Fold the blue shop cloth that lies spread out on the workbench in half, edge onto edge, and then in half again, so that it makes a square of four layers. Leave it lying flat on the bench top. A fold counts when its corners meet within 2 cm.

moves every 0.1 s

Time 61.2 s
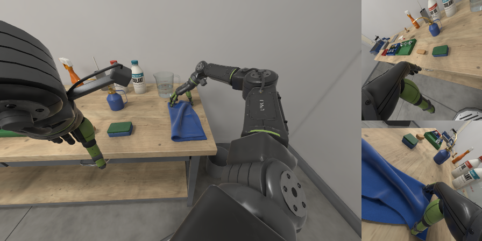C539 R506592408500600500400500495096t510487622i522610623m504611625r487612620l472576609e566538347 L449555299500600499573499432096t515512623i521394624m504394625r487393622l472396602e409505231 E453539

R500474484
R502475469
R504483459
R504493454
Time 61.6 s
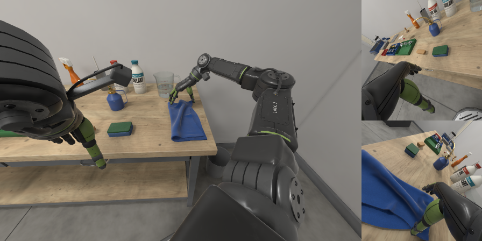C539 R507583397500600501400500495096t510487622i522609623m504611625r487612620l472576609e576539342 L449555299500600499573499432096t515512623i521394624m504394625r487393622l472396602e410505231 E453539

R503498452
R502499455
R501499472
hold
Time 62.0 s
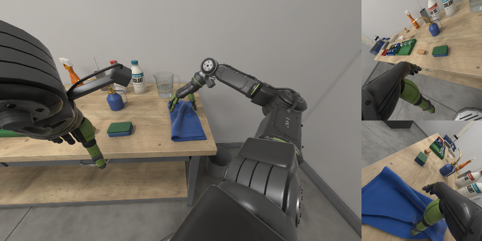C539 R507583380500600501400500495096t510487622i522609623m504611625r487612620l472576609e586552337 L449555299500600499573499432096t515512623i521394624m504394625r487393622l472396602e409505232 E453539

hold
hold
hold
hold
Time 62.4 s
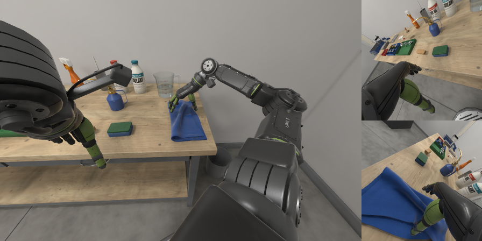C539 R507583380500600500400500495096t510487622i522609623m504611625r487612620l472576609e586552337 L449555299500600499573499432096t515512623i521394624m504394625r487393622l472396602e409505232 E453539

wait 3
Rt503515502
Rt504523503
Rt504526502
Rt503523500
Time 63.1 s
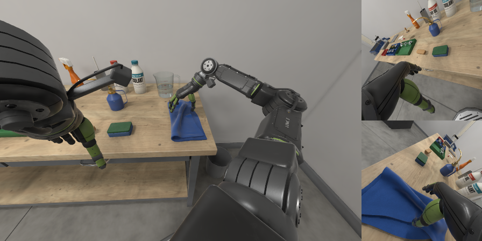C539 R507583380500600500400500495088t513508625i522609623m504611625r487612620l472576609e586552337 L449555299500600499573499432096t515512623i521394624m504394625r487393622l472396602e409505231 E453539

hold
hold
hold
hold
hold
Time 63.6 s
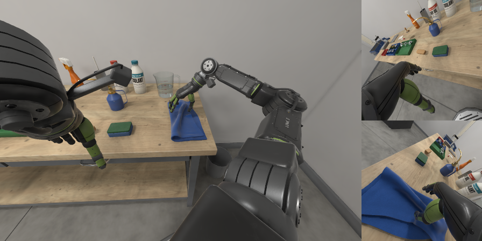C539 R507583380500600500400500495073t515522625i522609623m504611625r487612620l472576609e586552337 L449555299500600499573499432096t515512623i521394624m504394625r487393622l472396602e409505231 E453539

R500514500500500499500
R500528501500500498500
R500528501
R500519500
